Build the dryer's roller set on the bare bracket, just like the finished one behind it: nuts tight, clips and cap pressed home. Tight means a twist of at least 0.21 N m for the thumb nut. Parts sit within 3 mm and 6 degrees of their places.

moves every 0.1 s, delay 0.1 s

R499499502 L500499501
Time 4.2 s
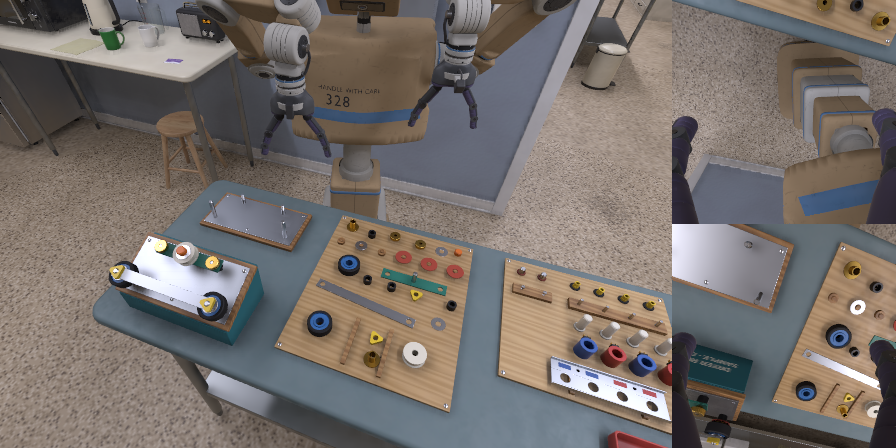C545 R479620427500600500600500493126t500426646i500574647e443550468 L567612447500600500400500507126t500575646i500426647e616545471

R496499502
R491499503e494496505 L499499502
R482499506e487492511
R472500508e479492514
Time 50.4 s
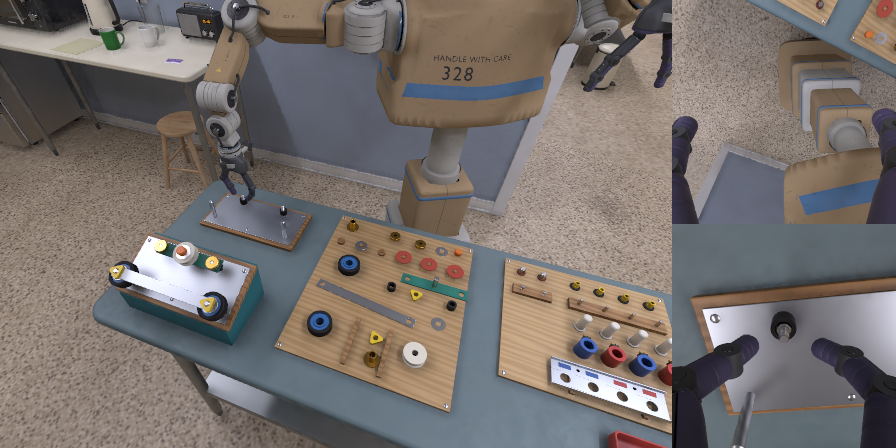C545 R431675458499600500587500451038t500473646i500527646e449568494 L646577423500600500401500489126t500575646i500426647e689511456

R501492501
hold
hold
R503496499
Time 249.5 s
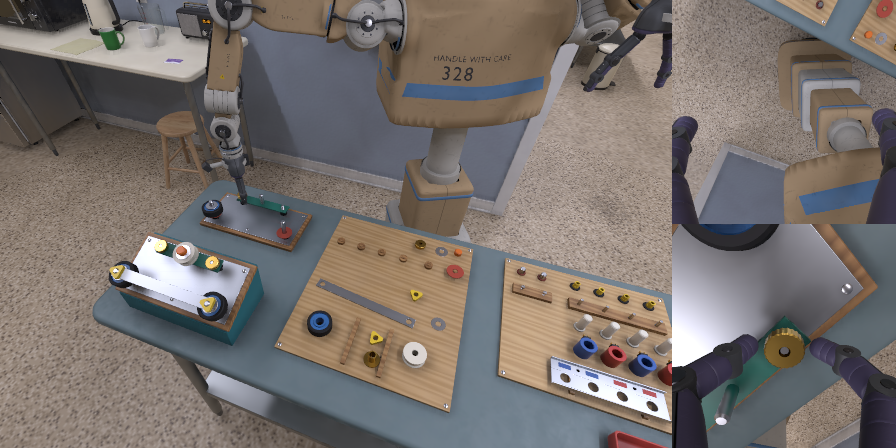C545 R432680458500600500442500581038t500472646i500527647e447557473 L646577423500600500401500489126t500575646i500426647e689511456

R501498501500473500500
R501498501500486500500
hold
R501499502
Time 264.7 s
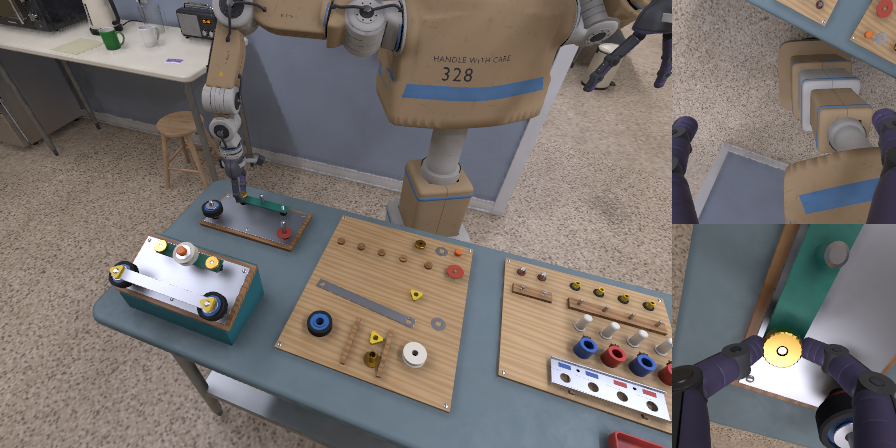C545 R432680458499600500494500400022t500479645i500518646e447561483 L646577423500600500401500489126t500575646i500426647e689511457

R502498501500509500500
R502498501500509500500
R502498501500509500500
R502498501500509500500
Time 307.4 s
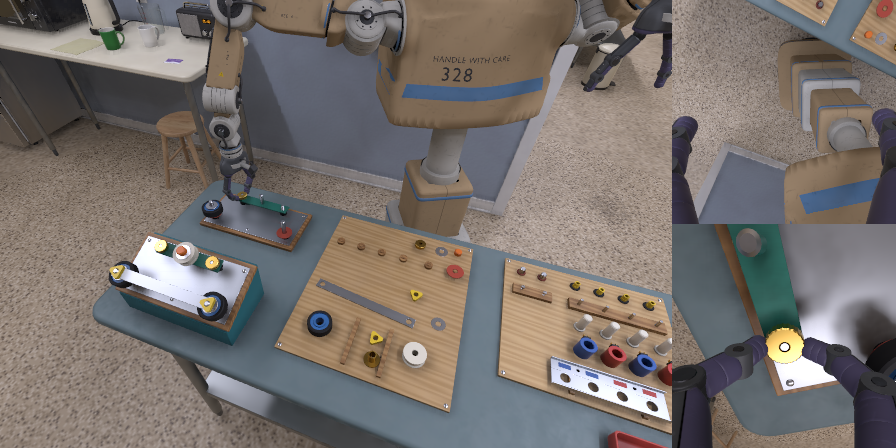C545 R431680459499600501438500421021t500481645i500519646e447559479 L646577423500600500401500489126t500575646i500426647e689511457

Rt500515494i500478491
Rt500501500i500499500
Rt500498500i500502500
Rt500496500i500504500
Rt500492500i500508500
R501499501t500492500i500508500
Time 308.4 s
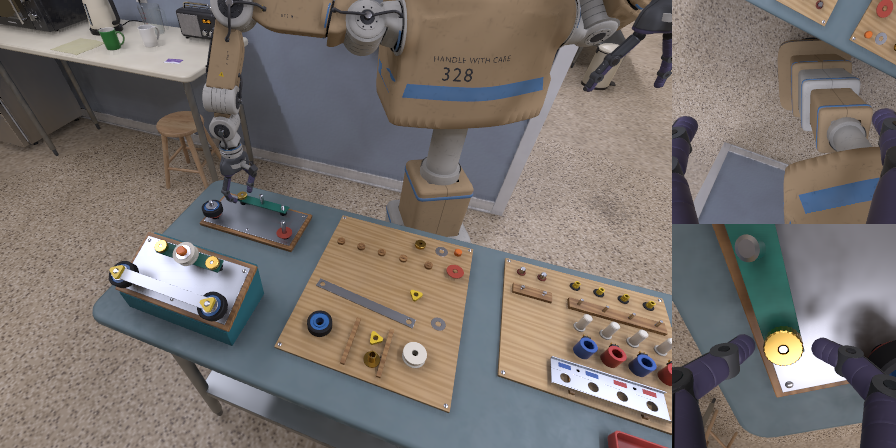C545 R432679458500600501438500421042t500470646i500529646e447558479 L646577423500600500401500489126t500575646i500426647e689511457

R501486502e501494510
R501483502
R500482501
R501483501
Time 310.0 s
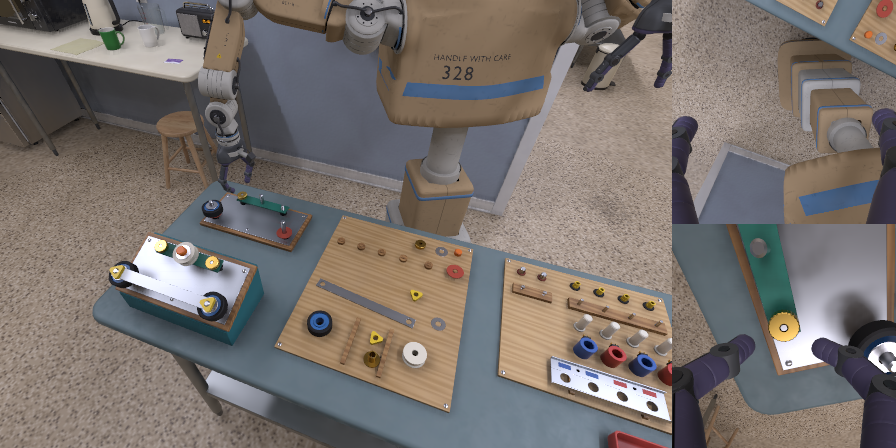C545 R432670459500600501438500421042t500470646i500529646e448553485 L646577423500600500401500489126t500575646i500426647e689510456

Re500505505
Re500510511
Re500512513
Re500513512
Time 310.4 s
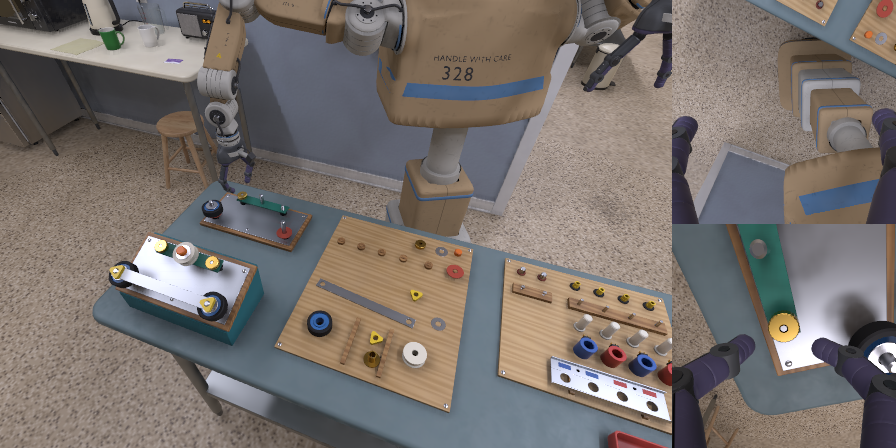C545 R432670459500600500438500421042t500470646i500529646e448556489 L646577423500600500401500489126t500575646i500426647e689510456

Re501514512
Re501515512
Re501515511
R501498500i500501500e501512508
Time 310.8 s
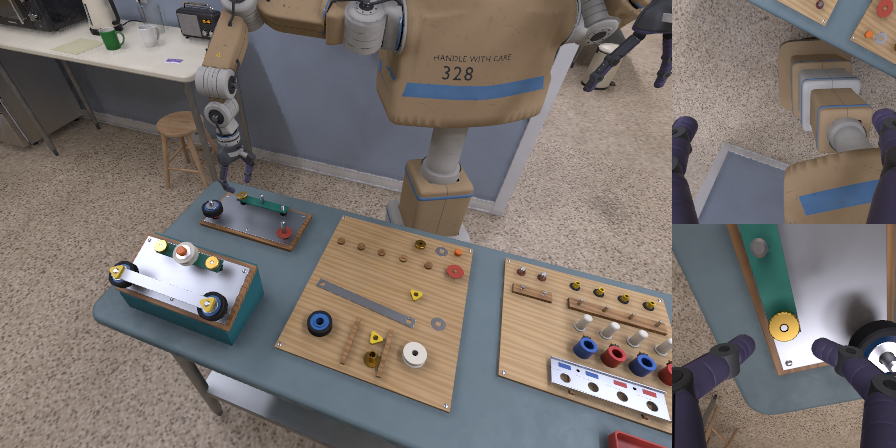C545 R432670458500600500438500421042t500470646i500529646e449562495 L646577423500600500401500489126t500575646i500426647e690510456

R503498500500499500500
R505496500500498500500
R507495500500496500500
R508494499500495500500
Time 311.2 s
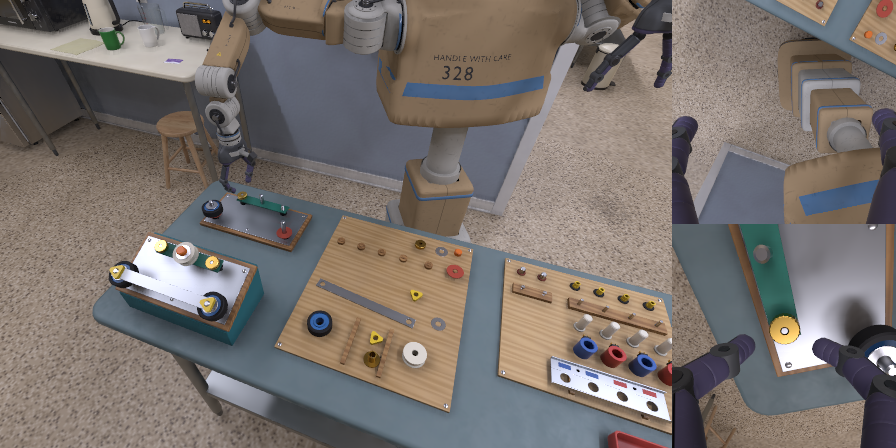C545 R434669458500600500442500419042t500470646i500529646e449563496 L646577423500600500401500489126t500575646i500426647e689510456

R509492499500495500500
R511492499500494500500
R513491497500492500500
R515492496500491500500
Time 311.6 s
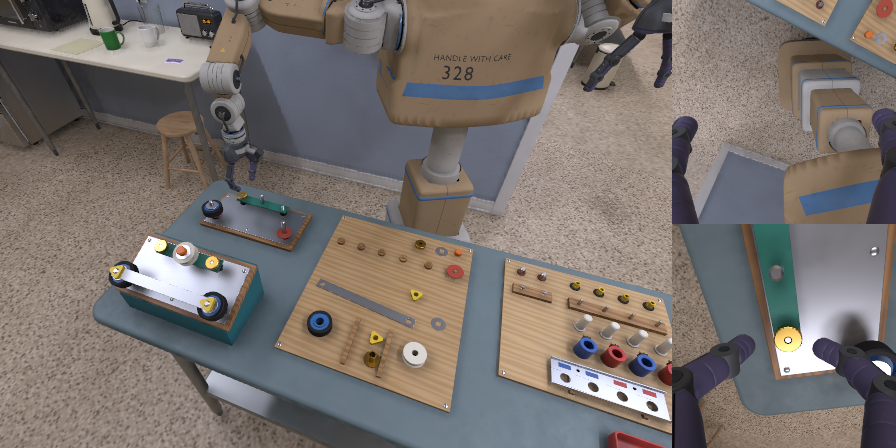C545 R438666457499600500449500414042t500470646i500529646e450562497 L646577423500600500401500489126t500575646i500426647e689510456

R518493495500490500500
R520495494500489499500
R523496493500488499500
R525497493500487500500
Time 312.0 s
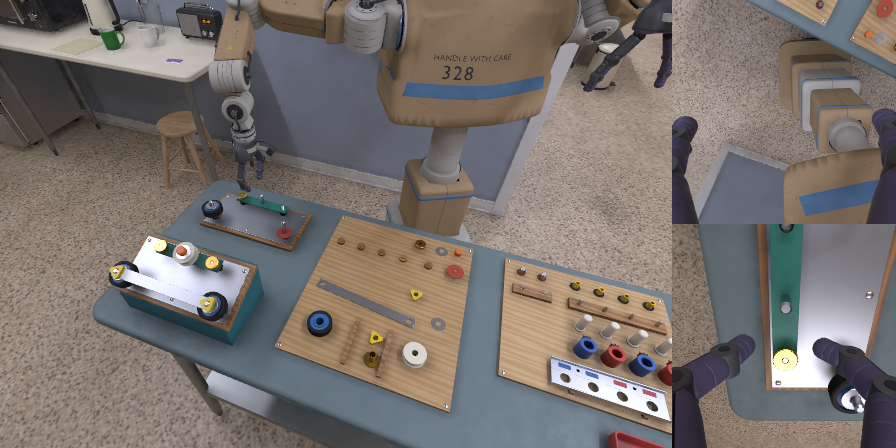C545 R446664454500600500465500406042t500470646i500529646e450561496 L646577423500600500401500489126t500575646i500426647e689510456

R527497493500486500500
R528497493500486500500
R528497492500485500500
R528497491500485499500
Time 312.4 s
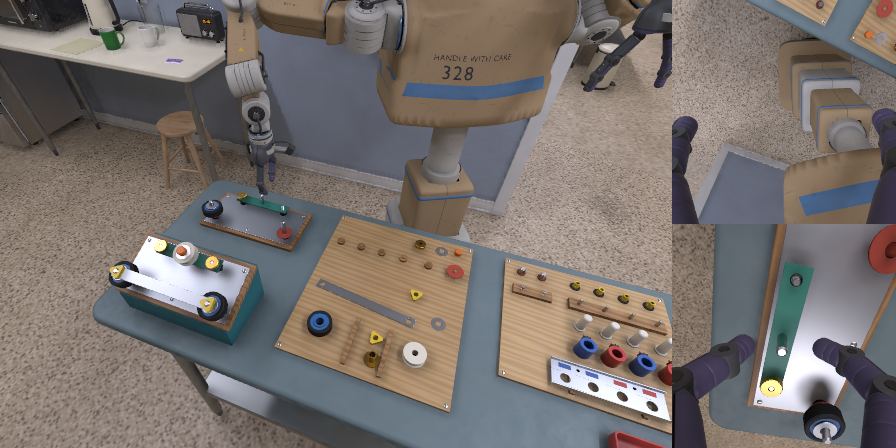C545 R459664449499600500489500401042t500470646i500529646e448561491 L646577423500600500401500489126t500575646i500426647e689510456

R529497491500485499500
R529497491500485500500
R529498491500485500500
R529498491500485499500
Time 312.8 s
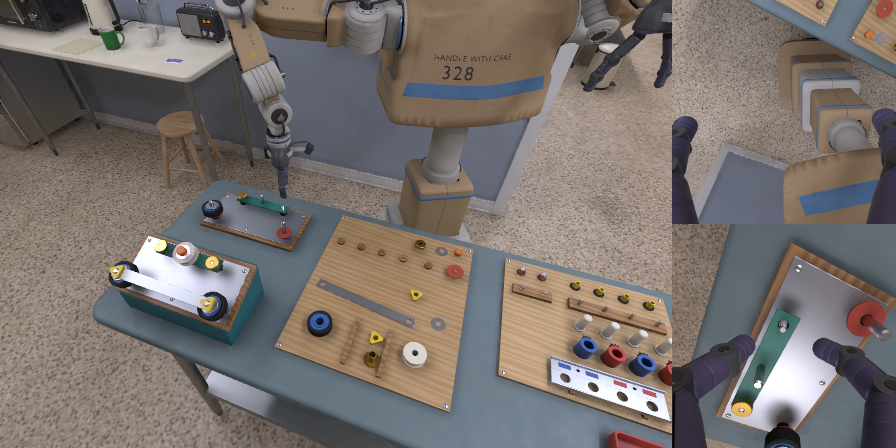C545 R470663445499600500509500400042t500470646i500529646e447563483 L646577423500600500401500489126t500575646i500426647e689510456

R528497491500485499500
R527497492500485500500
R528498491500485500500
R528498491500486500500
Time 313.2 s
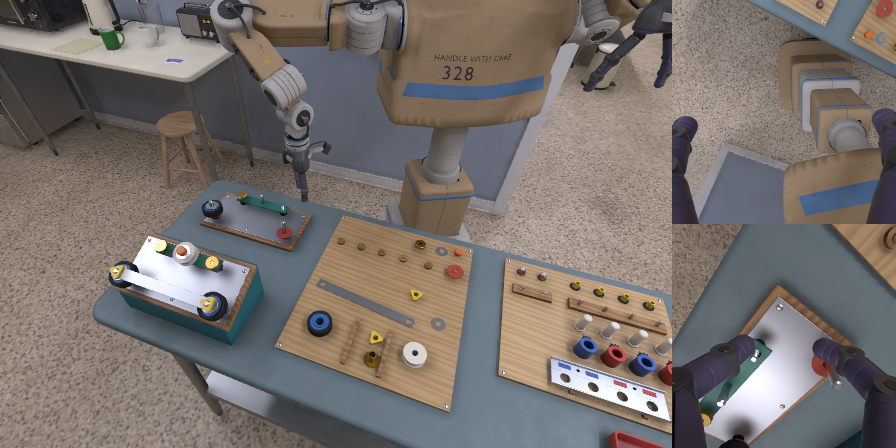C545 R482663441500600500531501405042t500470646i500529646e446567470 L646577423500600500401500489126t500575646i500426647e689510456

R529498490500485500500
R526499492500487500500
R517499496499491500500
R510499498500495500500
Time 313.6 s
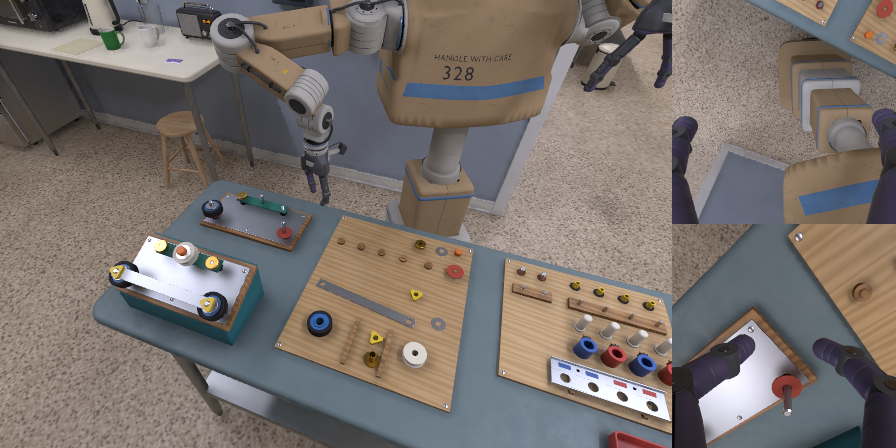C545 R492663437499600500549500413042t500470646i500529646e448572457 L646577422500600500401500489126t500575646i500426647e689510456

R509499499500496499500
R509499499500496499500e504498486
R511500499500495499500e506493481
R514500497500495499500e508486475
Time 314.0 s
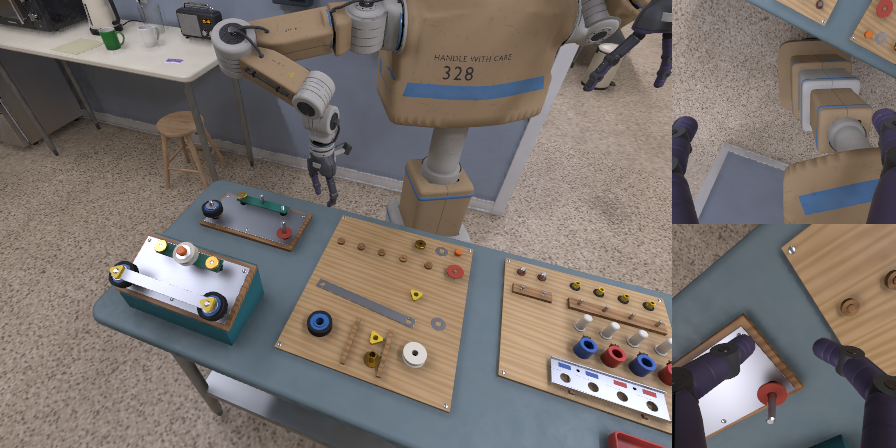C545 R496663436501600500555500417042t500470646i500529646e450571451 L646577423500600500401500489126t500575646i500426647e689510456

R509499498500496500500e511477473 Le500499499
R510498496500493501500e517473465
R517499494500489501500
R526500493500486500500e532488454
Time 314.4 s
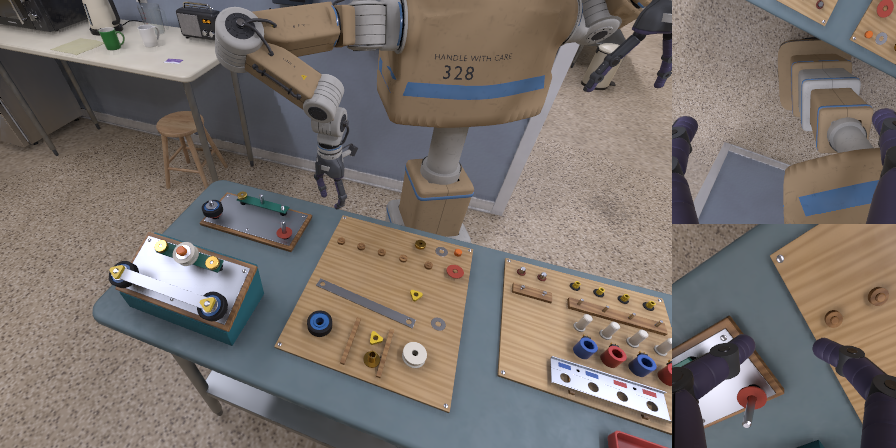C545 R501663433500600500564500423043t500470646i500529646e458562436 L646577423500600500401500489126t500575646i500426647e690510456

R529500492500485500500e532497460
R528500492500485500500e527507470
R528501493500485499500e524512476
R529501493500485499500e523514478 Le501498497
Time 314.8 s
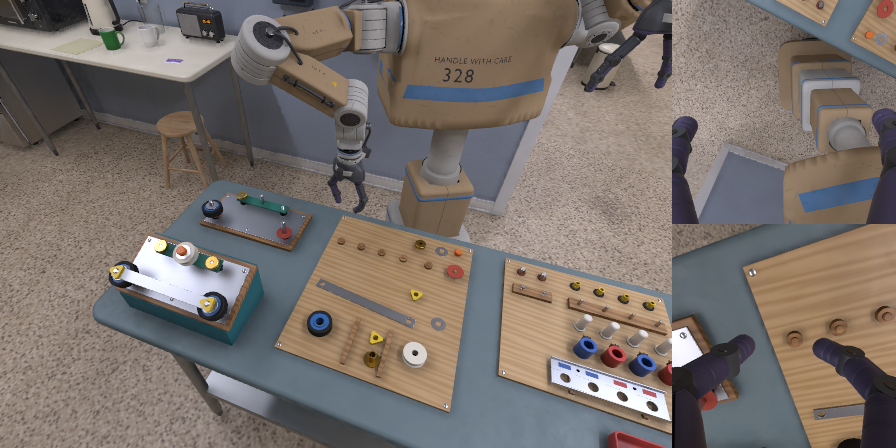C545 R514664429500600500580500440043t500470646i500529646e471563420 L646577423500600500401500489126t500575646i500426647e689511457

R527501492500485500500
R528502491500485500500
R528503492500485500500
R528502493500485499500
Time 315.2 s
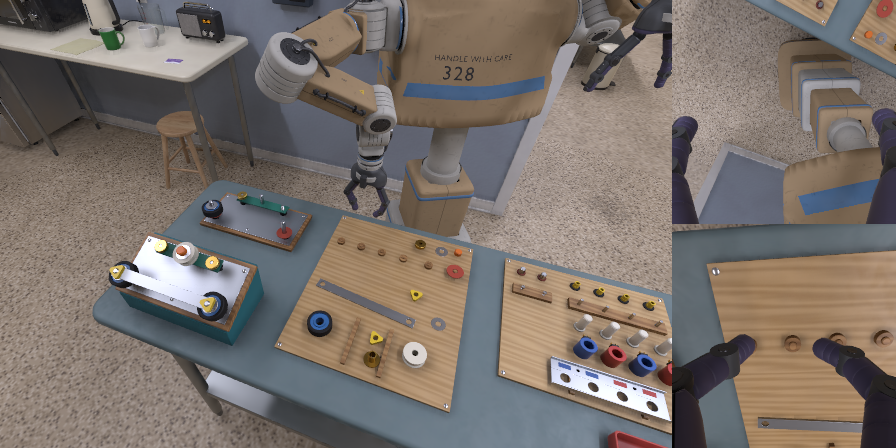C545 R526666425499600500591501460043t500470646i500529646e484566411 L646577423500600500401500489126t500575646i500426647e689510456

R527502492500485499500
R526503492499485500500
R527503493499485500500
R528503493500485500500
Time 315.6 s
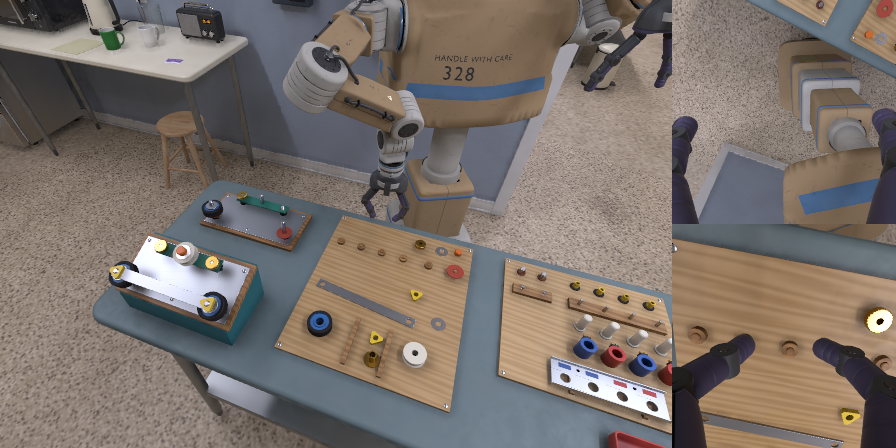C545 R539668420499600500599501485043t500470646i500529646e496568405 L646577423500600500401500489126t500575646i500426647e689510457

R529504492500485499500
R526507493500486499500
R524509494500487500500
R520509495499488500500
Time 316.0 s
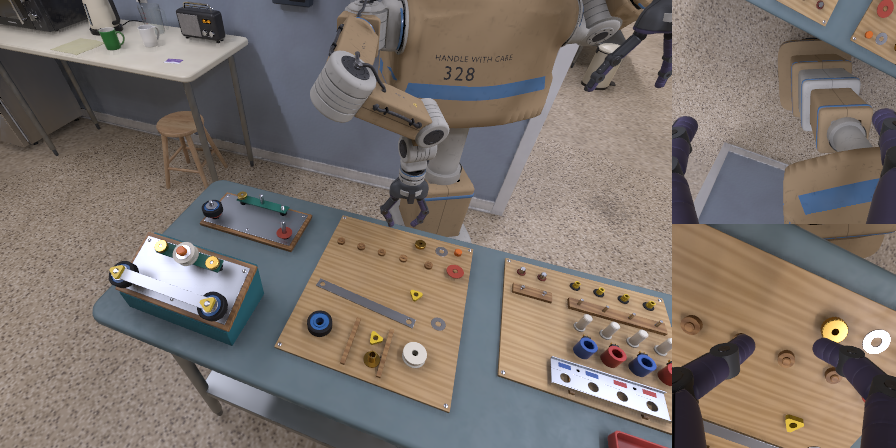C545 R549671417499600500600501504043t500470646i500529646e508571403 L646577423500600500401500489126t500575646i500426647e689510457

R517509496499489499500
R515510497500490499500
R513509498500491500500
R511507499499492500500
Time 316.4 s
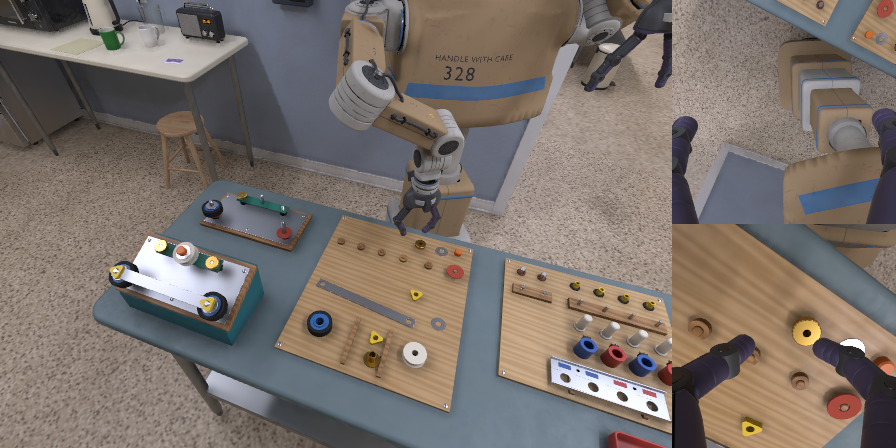C545 R557676415499600500598500521043t500470646i500529646e515574402 L646577423500600500401500489126t500575646i500426647e689510457

R510506498499493500500
R508505499500494499500
R507504500500495499500
R505503500499497500500
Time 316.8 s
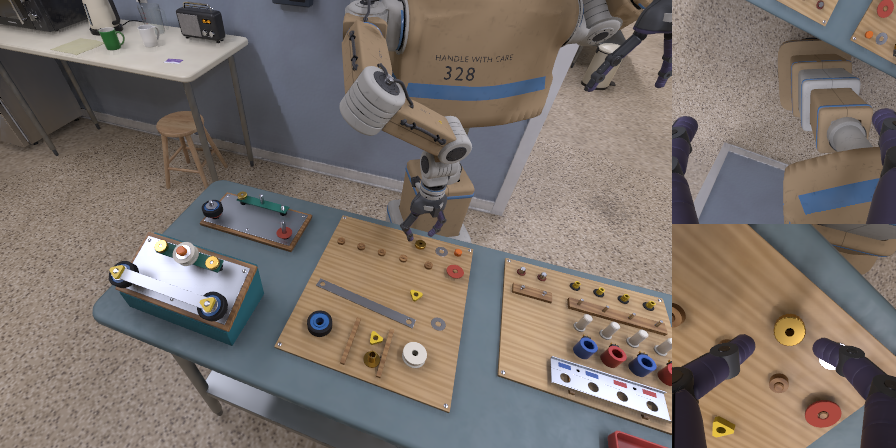C545 R561679414500600500596500529043t500470646i500529646e519576402 L646577423500600500401500489126t500575646i500426647e689510457

R503502500499498500500
R502500500500498500500
hold
hold
